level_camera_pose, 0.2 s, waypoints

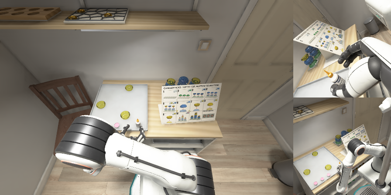R -81 731 336, 18 30 94, 98 6 -20, 65, tips 22 23 177, 34 109 178, 9 109 178, -14 57 93, -30 55 85. Base. Head 0 50. Camera 828, 0 77 64, 100 0 0
R480683334518530594598506480065t500500500i500500500m500500500r500500500l500500500 B500500500 E500500

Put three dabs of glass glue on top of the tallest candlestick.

R481685334517535592598501481065i500500501l500500499
